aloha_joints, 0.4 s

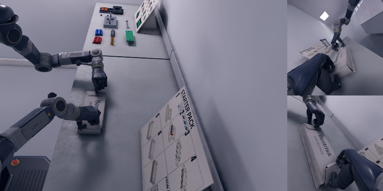R joints 52 75 -102 114 44 -47 39, 465 -75 887, 13 9 -99, 79 59 16, 19, tips 16 23 105, 17 72 108, 6 44 74, -10 40 66, -21 39 60. L joints 58 39 -57 76 103 -86 -80, 474 160 873, 8 -56 -83, -12 82 -56, 11, tips 18 -28 106, 17 -66 107, 6 -44 74, -10 -41 66, -22 -39 60. Torso joints 543. Base. Camera 571 -805 1634, 12 78 -61, 99 -7 10
[1.005, 0.677, -1.003, 1.329, 1.792, -1.509, -1.402, 0.12, 0.018, -0.028, 0.106, 0.017, -0.066, 0.107, 0.006, -0.044, 0.074, -0.010, -0.041, 0.066, -0.022, -0.039, 0.060, 0.912, 1.301, -1.773, 1.993, 0.765, -0.817, 0.687, 0.20, 0.016, 0.023, 0.105, 0.017, 0.072, 0.108, 0.006, 0.044, 0.074, -0.010, 0.040, 0.066, -0.021, 0.039, 0.060, 0.543, 0.000, 0.000, 0.000]

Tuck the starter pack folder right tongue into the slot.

[1.004, 0.676, -1.005, 1.327, 1.786, -1.508, -1.405, 0.12, 0.018, -0.028, 0.106, 0.017, -0.064, 0.108, 0.006, -0.044, 0.073, -0.010, -0.041, 0.065, -0.021, -0.039, 0.060, 0.915, 1.288, -1.781, 1.992, 0.744, -0.819, 0.696, 0.26, 0.018, 0.017, 0.109, 0.016, 0.072, 0.108, 0.006, 0.043, 0.074, -0.010, 0.040, 0.066, -0.022, 0.039, 0.059, 0.542, 0.000, 0.000, 0.000]
